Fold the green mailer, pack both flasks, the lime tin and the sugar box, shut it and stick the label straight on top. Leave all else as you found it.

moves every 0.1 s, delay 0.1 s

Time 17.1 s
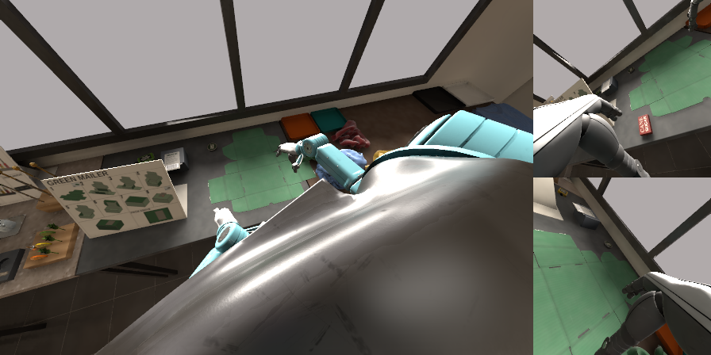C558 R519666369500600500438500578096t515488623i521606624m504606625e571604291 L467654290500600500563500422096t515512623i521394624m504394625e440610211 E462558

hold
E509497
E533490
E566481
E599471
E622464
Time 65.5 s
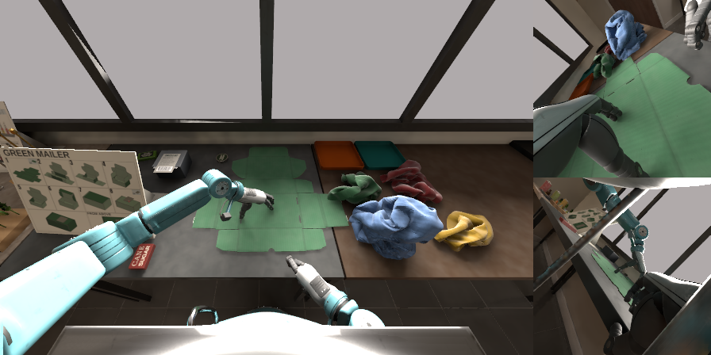C548 R518654283471587540450450571028t516518606i516577607m506544574e603599212 L487649333501600501407501464096t515512623i521394624m504394625e413593277 E500549

L499506495m501502500
L499506493
L499505491m502502501
L499505491
L499505490
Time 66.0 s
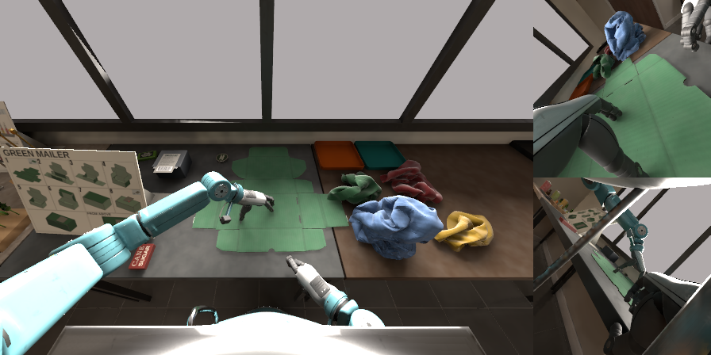C548 R518654283471587540450450571028t516518606i516577607m506544574e603599212 L487649331501600501407502464096t515512623i521394624m503392625e412594276 E500549

L499505490t501500500m502504501
L499505491m502505502
L499504491
L499505491
L499505492m502506501
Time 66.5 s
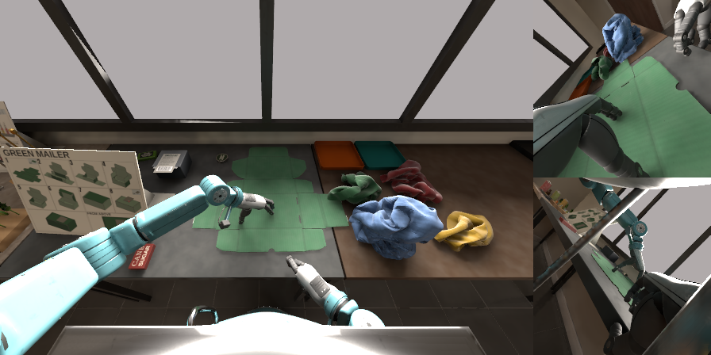C548 R518654283471587540450450571028t516518606i516577607m506544574e603599212 L487649328501600501407502464096t515512623i521394624m504392625e410594274 E500549

L499505494m502506501
hold
L498505497m502506501
hold
hold
hold
hold
Lm501506502
hold
hold
hold
hold
hold
Lm501506501
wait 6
Lm501507501
hold
hold
hold
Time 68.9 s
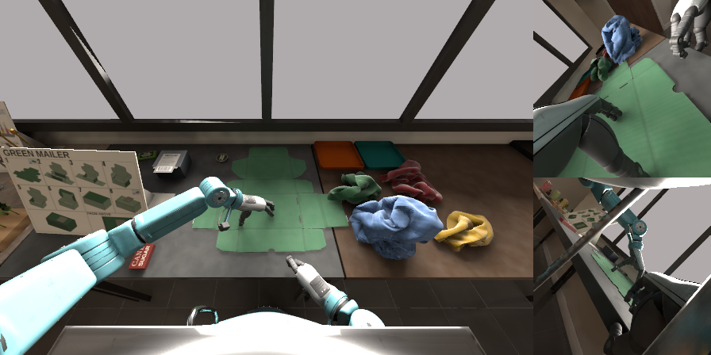C548 R518654283471587540450450571028t516518606i516577607m506544574e603599212 L487649326502600501407502464096t515512623i521394624m504394625e409595273 E500549

hold
hold
hold
hold
Lm501507502
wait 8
R499488499 L499496499
R498477499 L499487500
R495476505499502499500 L493484504499496501500m500502500
R490482512497505498500 L484489506500491500500m499496499
R486487519495507497500e489514525 L479492506500488500500m499494498
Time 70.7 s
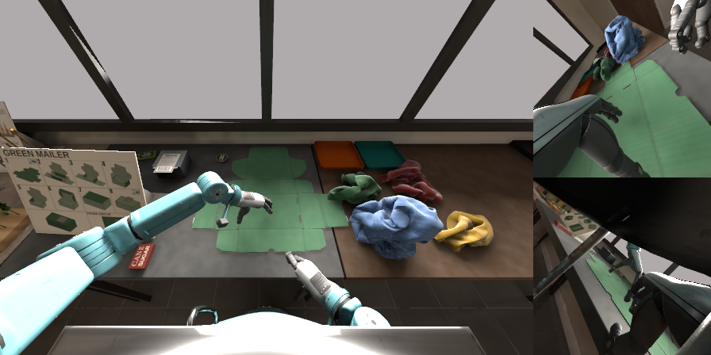C548 R516645285474588540451452573028t516518606i516577607m506544574e605599217 L484644327500600500409500459096t516512623i521394624m505399626e406593273 E500549

R484490522494508497500 L479493506500488500500
R483491524494509497500 L478493506500488500500
R483492522494508497500 L478493505500489500500m500499500
R489495513496505497500 L485495502500493501500
hold
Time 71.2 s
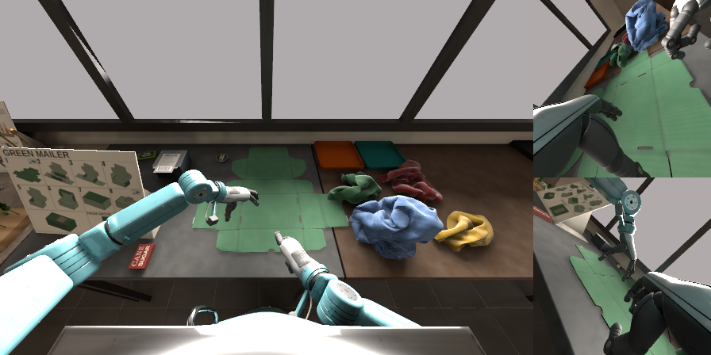C548 R509641295483593534459462583028t516518606i516577607m506544574e595607227 L474640330501600500418501442096t516512623i521394624m504394625e400592270 E500549

hold
hold
R501500503t500499500 L499500501500499500500
R507499516498502500500t499494506i499506506 L493500503499495500500
R514499531495504499500t499490513i499512515 L487501506499490500500
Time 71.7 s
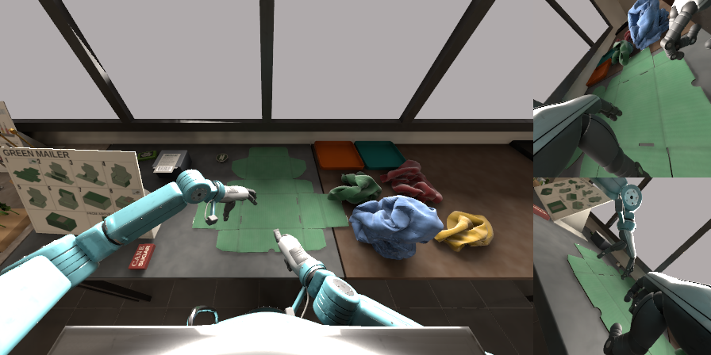C548 R509641296484593533460463584028t516517607i516577608m506544574e593608228 L473640330500600500420500440096t516512623i521394624m504394625e400592269 E500549

R517499538493505498500t499486516i499516516e502496533 L484501508499487500500
R517499539493506498500t500482512i500517511 L483500508499487501500
R517498540493506498500t501483506i500512504 L482500507499487501500
R516498540493505498500t501486501i501508500 L482500506499487501500
R516499540494505498500t500492499i501506498 L483500506499487501500
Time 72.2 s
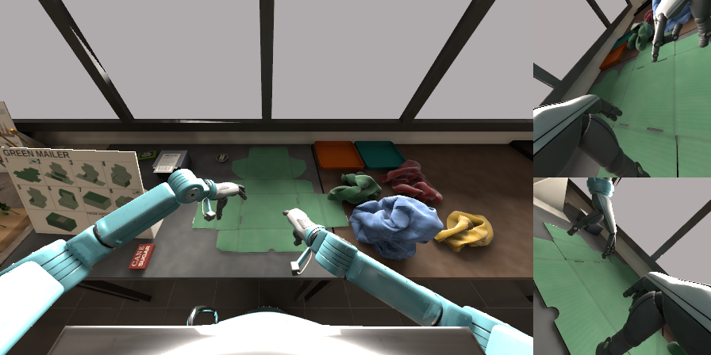C548 R518641316490597523468475591064t516494624i515601625m506544574e593606243 L464640334499600498435498424096t516512623i521394624m504394625e397592267 E500549

R516500540494505498500t499496499i500504499e497492530 L484500507499487501500
R516500540493506498500 L483500507499487501500
R516500539493506498500 L483500508499487501500
R516499539494505498500 L483501507499487501500
R516498539494505498500 L484501507499487500500
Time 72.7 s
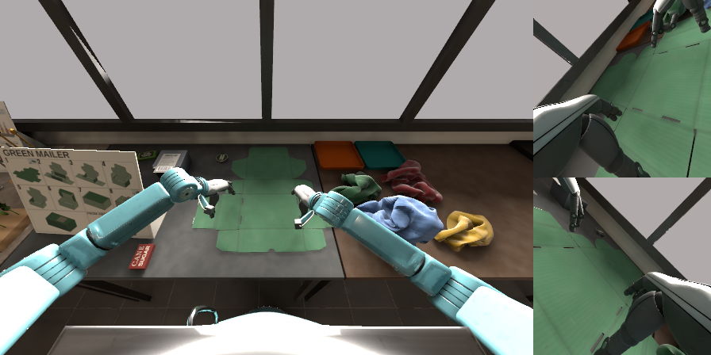C548 R527641338496599510477489597072t515488623i515606624m506544574e590601261 L455640337499600495458495410096t516512623i521394624m504394625e396593264 E500549

R517498538494505498500 L483500507499487500500
R517498538494505498500 L483500506499487501500
R518499539494506498500 L483500506500487501500
R517502539494506498500 L483501507499487501500
R515511534494505499500 L483509508499487501500
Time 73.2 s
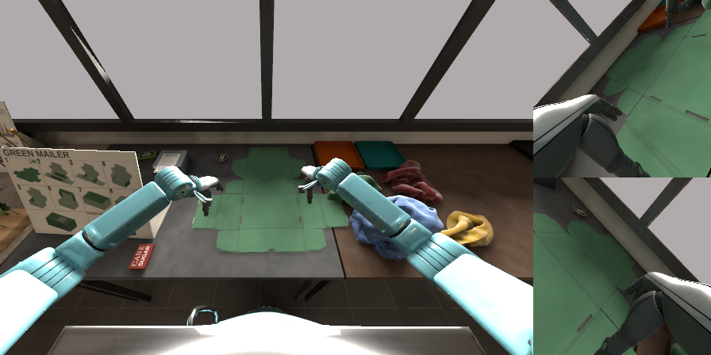C548 R536640359500600499486501599072t515488623i515606624m506544574e583594276 L445640341499600493480493402096t516512623i521394624m504394625e395593263 E500549

R512518527494504499500 L485515508500487501500
R508514516 L491512505500492500500
hold
L500500500
hold
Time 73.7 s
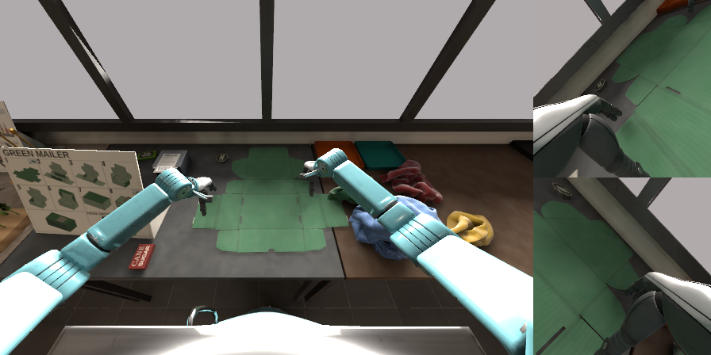C548 R539645366500600493490507599072t515488623i515606624m506544574e577591282 L441644343500600493492493401096t516512623i521394624m504394625e397594263 E500549

hold
hold
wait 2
R500504500 L500505500e499499501
R500508500 L500509500
R499509499 L500509499
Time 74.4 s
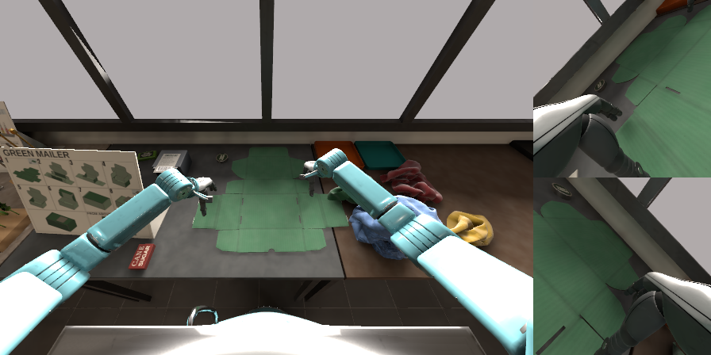C548 R540646366501600493490507599072t515488623i515606624m506544574e577592281 L441645343500600493492493401096t516512623i521394624m504394625e396594263 E500549

R500506497 L501507497
R501503494e505500497 L501504494
R502501491 L501501491
R501500490 L499501490
R499500490 L498501491
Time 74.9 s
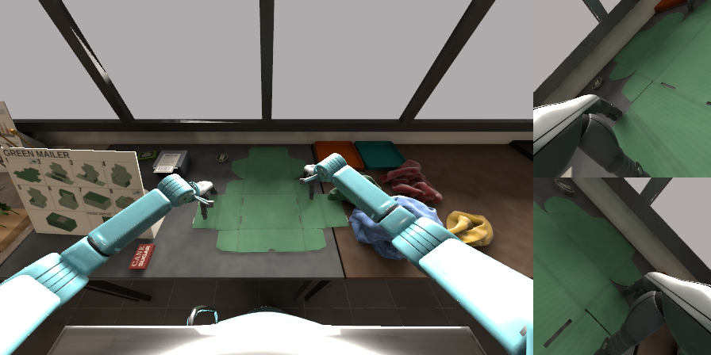C548 R540649363501600493490507599072t515488623i515606624m506544574e579593279 L442648340500600493492493401096t516512623i521394624m504393625e396595260 E500549

R498499491 L498501491
R498499491 L499501491
R498500491 L500501492
R499501490499500500500 L499501492m500502500
R499501490 L498501491m500502501
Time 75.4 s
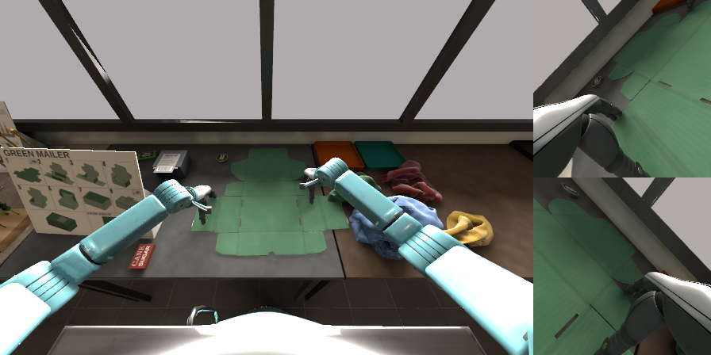C548 R539649358501600494490506599072t515488623i515607623m506544574e582595276 L441648336500600493492493401096t516512623i521394624m504393625e393595257 E500549

R499500490 L498501491
R499500490i501498501 L499502491m500502501
R499501490 L499502491
R498501490 L499502490
R498501491 L499502490i499501500
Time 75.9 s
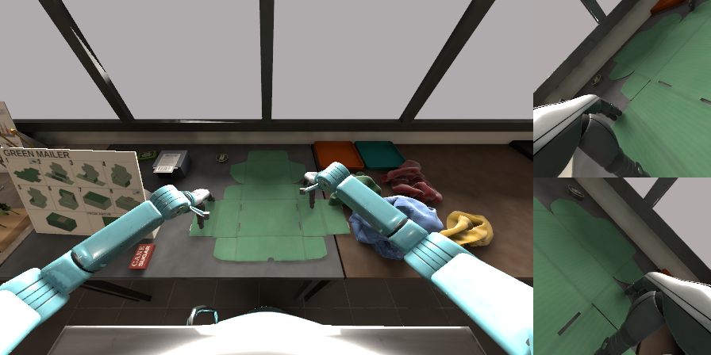C548 R538648353501600493490507599072t515488623i515606623m506544574e584597273 L440648332500600494492494400096t516512623i521394624m504393625e391595254 E500549

R499501494 L499502493m500503500
Ri500498501 Li500501500
Lm500504500
Lm500503501
hold
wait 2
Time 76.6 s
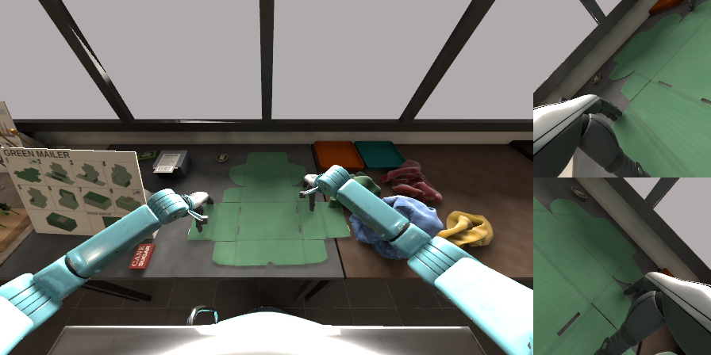C548 R538648351500600493490507599072t515488623i515606624m506544574e585597272 L440648329500600494492494400096t516512623i521395624m504394625e390595253 E500549

Li500501500
Ri500498501 Li500502500
Li500503501
Li500504501
Li500506502
Li500506502
Li500507502
Li500507502
hold
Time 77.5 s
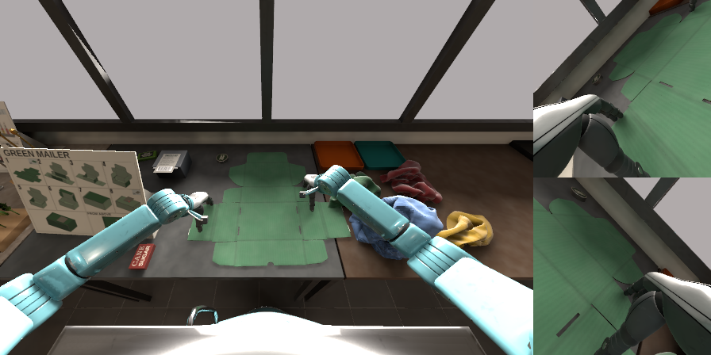C548 R538648351500600493490507599071t515488623i515605624m506544574e585597272 L440648329500600494492494400096t516512623i521401626m504395626e390595253 E500549

Lm500501500
hold
Lm500499500
hold
Ri499500500 Lm500498499
Li499504500
hold
Li499503500m500499500
Ri501500500 Li500505501
Li500506502
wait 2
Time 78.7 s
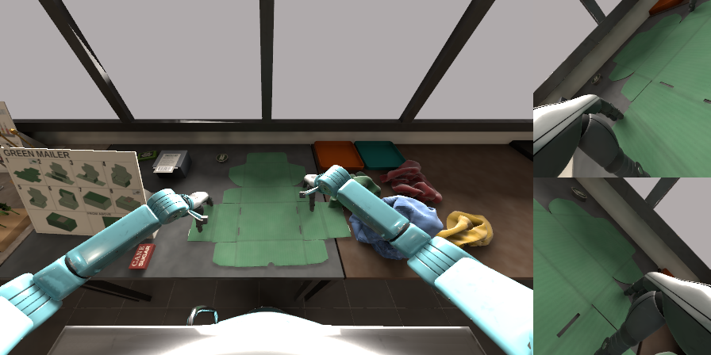C548 R538648351500600493490507599071t515488623i516605624m506544574e585597272 L440648329500600494492494400096t516512623i521403626m504393625e390595253 E500549

Ri500501500 Li500503500
Li500502500
Ri499501500 Li500501500
Li500502500
hold
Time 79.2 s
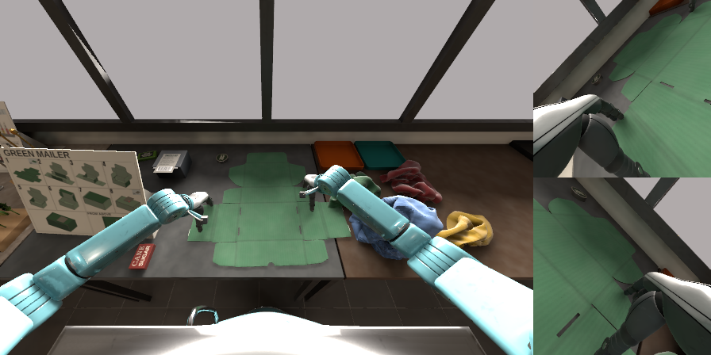C548 R538648351500600493490507599072t515488623i515605624m506544574e585597272 L440648329500600494492494400096t516512623i521403626m504393625e390595253 E500549

hold
Li500504501
R500501499 L500502499i500505501
R499501496 L499502496
R499501492 L499502492
R499501490i500501500 L498502491i499505501
R500501490 L498502490
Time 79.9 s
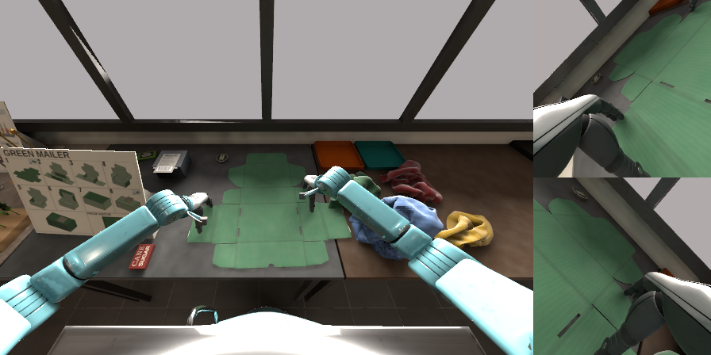C548 R538648349501600493490507599072t515488623i515605624m506544574e585597271 L440648328500600494492494400096t516512623i521404626m504393625e390595251 E500549

R500501491 L499502490
R499500490 L499502490
R499500489 L499502490i500503501
R499500490 L499501490
R498500490i500498501 L499502491i500502500
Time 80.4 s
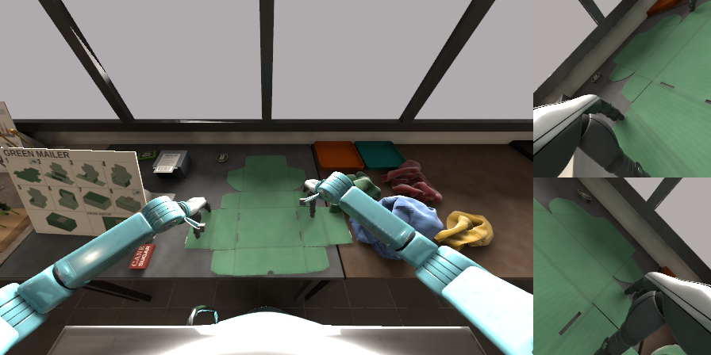C548 R537648344500600493490507599073t515488623i515607623m506544574e587599267 L440648323500600494492494400096t516512623i520405627m504393625e388594248 E500549

R498501490 L499502491i500500499
R498501489i500498501 L499502490i500499499
R498501489i500497501 L499502490i500502501
R498501489 L499501490
R499501491 L499502491
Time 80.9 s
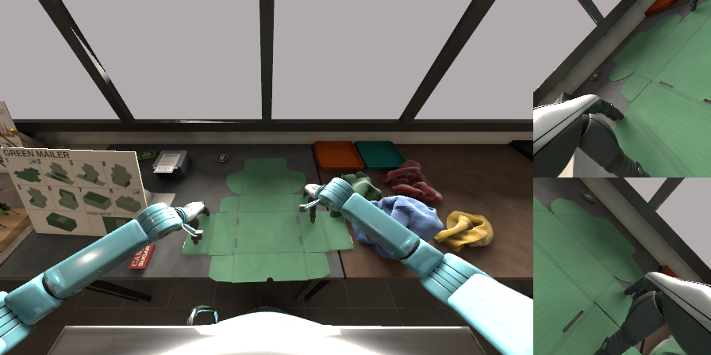C548 R537648338501600493490507599072t515488623i515606623m506544574e589600263 L439648318500600494492494400096t516512623i520403626m504393625e385593244 E500549

R499501494i501498501 L499502494i500502500
hold
Li501500499
L500502500i501501500
Li501501500
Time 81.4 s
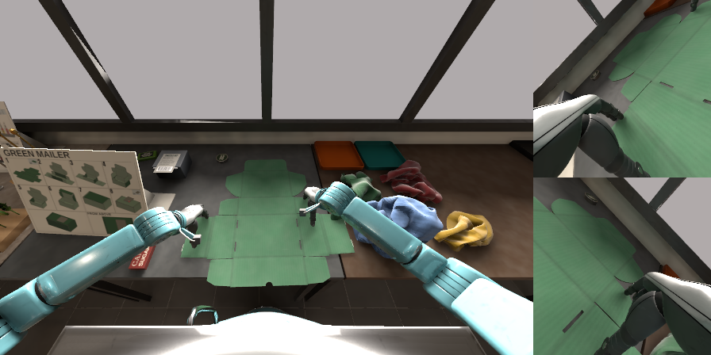C548 R536649336501600493490507599072t515488623i515606624m506544574e590600262 L439648316500600494492494401096t516512623i521403626m504393625e385593243 E500549

hold
Li500502501
Li500503501
Ri501497501
Li500505501
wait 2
Ri501498501
hold
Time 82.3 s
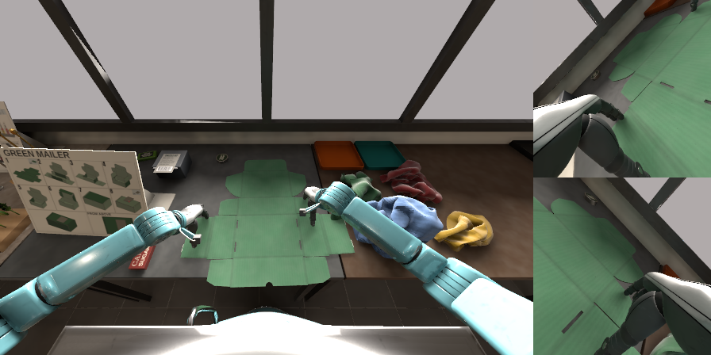C548 R536648336501600493490507599072t515488623i515605624m506544574e590600262 L439648316500600494492494400096t516512623i521404626m504393625e385593243 E500549

hold
Li500503501
hold
Li500502500
Li500501500
Li500500499
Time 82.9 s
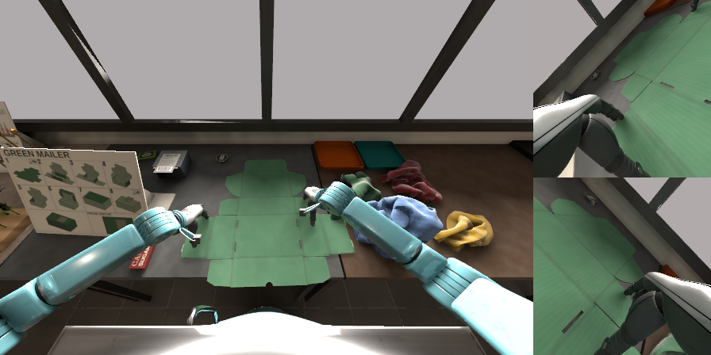C548 R536648336501600493490507599072t515488623i515605624m506544574e590600262 L439648316500600494492494400096t516512623i521404627m504393625e385593243 E500549

Li500501500
Li501500500
hold
Li501501500
hold
Ri501499500 Li500502500
Li500502501
Li500503501
Li500504501
R500502500
Ri501502500
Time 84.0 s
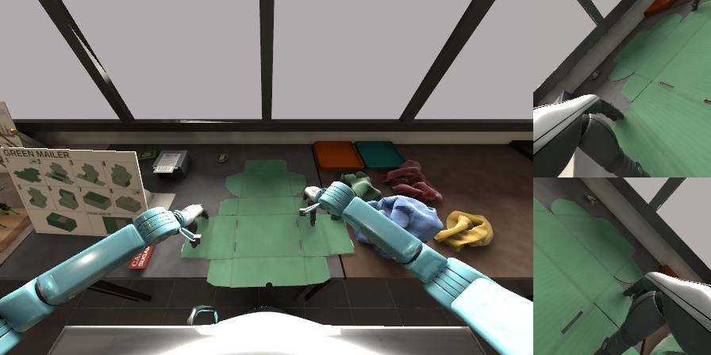C548 R536648336500600493490507599071t515488623i516603625m506544574e590600262 L439648316500600494492494400096t516512623i521404626m504393625e385593243 E500549

Ri501503499
hold
hold
Ri501501500
R500501500
R500496502 L500498500
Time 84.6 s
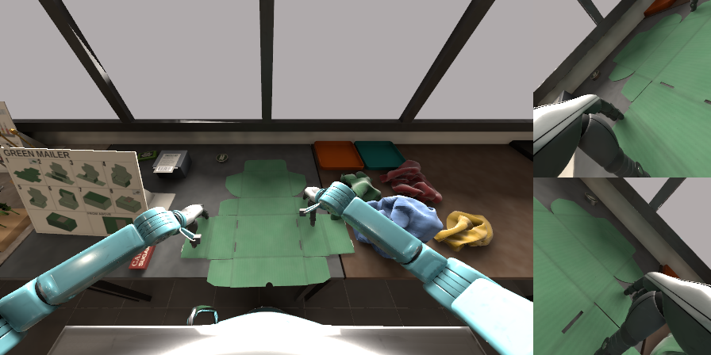C548 R536649336500600493490507599072t515488623i516606624m506544574e590601262 L439648316500600494492494400096t516512623i521404626m504393625e385593243 E500549

R500490503e502495507 L500492501
R500486505 L500488502
R500486505i499499500 L500486502i500493499
R500490503 L500490502i500489498
Li500489497
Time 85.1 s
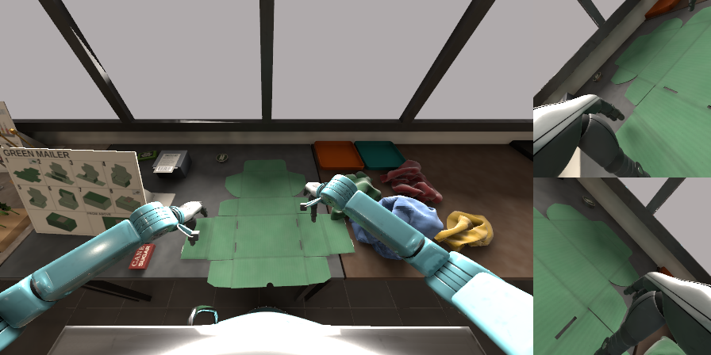C548 R536643337501600493490507599072t515488623i516605624m506544574e591598265 L439643316500600493492493401096t516512623i521401626m504393625e384592245 E500549

hold
hold
hold
R499499488503497501500t500505502i500488502 L510500500501506500500
R497497475506494501500t500511502i500483499 L520500501501512500500
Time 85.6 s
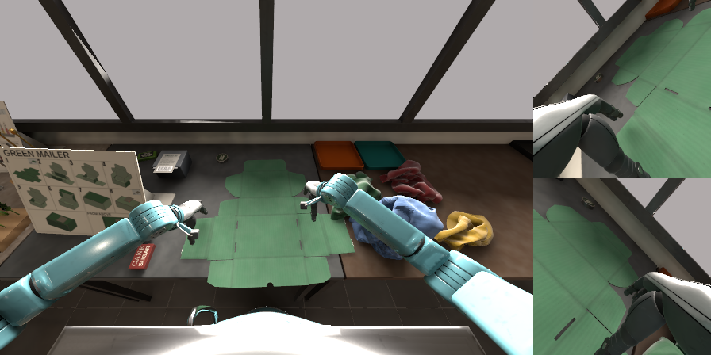C548 R536643337500600493490507599071t515488623i516605624m506544574e591598265 L439643316500600493491493401096t516512623i521399626m504393625e384592245 E500549

R495497469507493502500t500511501i500484496 L525500500501515500500
R494497470507492502500t500511500i500488489 L525500501501516499500e505501512
R494499470507492502500t500509496i501488484 L525501501501516499500
R495499470507492502500t500510490 L524500501501515499500
R496499470507493502500t500512483i500497493 L525500500501515499500
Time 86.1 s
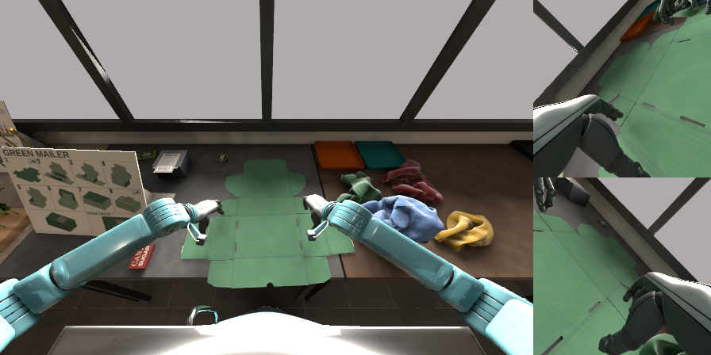C548 R533641320497600508475492596039t516507621i516577609m506544574e601599250 L453643317499600495462495408096t516512623i521399626m504393625e388593251 E500549

R497500471507493502500t500510485i500499498 L524500500501515499500
R496500472506492502500t500504497i500497499 L523501500501515499500
R495499472506492502500t500506502i501491498m500500497e515492479 L524500500501516499500
R495499471507492502500t500502498i500500501m501500500 L524500500501516499500
R495500469507493502500t500505496i500497500m500500499 L523500500501515499500
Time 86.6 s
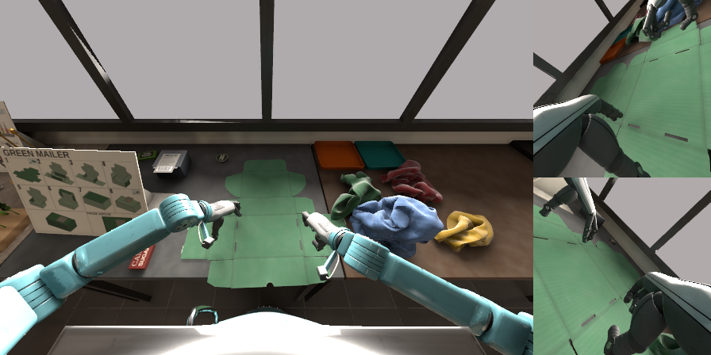C548 R531640305491598519462479590025t516518611i517572607m506544573e608596237 L466643317499600498437498422096t516512623i521399626m504393625e392594257 E500549

R495501469507493503500t500499495i499505501m500500502 L523500501501515499500
R494502470508493504500t500499498m500500501 L523499501500515499500
R493504471508494505500 L523499501500515499500
R492506471508494505500t500499500i500501500 L523500500501515499500
R491507472508494505500 L523502499501515500500
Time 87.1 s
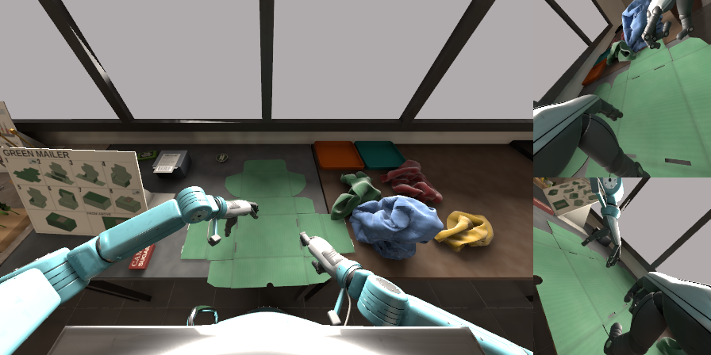C548 R528641291482594530455465582027t516518606i516576607m506544574e611594225 L477643318500600499420499440096t516512623i521399626m504393625e397594264 E500549

R491507472508494505500e497496470 L522504500501516500500
R492506473508494504500 L518507502501516499500
R493506474507494504500 L512509503500514499500
R495504483504496503500 L506507502500508500500
L502503501500503500500
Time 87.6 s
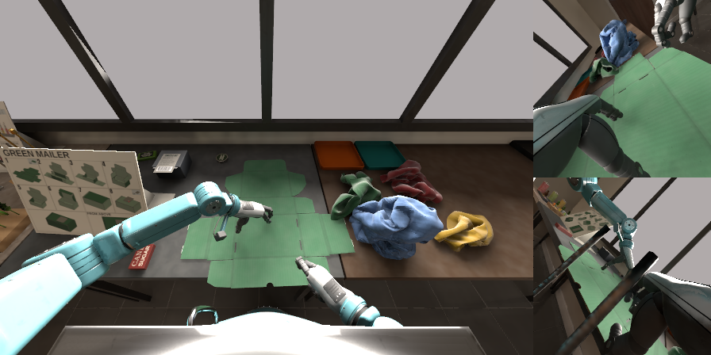C548 R523644277471587540450450571027t516517607i516576607m506544574e609591205 L486646319500600500407500464096t516512623i521399626m504393625e404594271 E500549

hold
hold
R501506500 L500501500
R502512500 L500502500
R501514500 L500503500
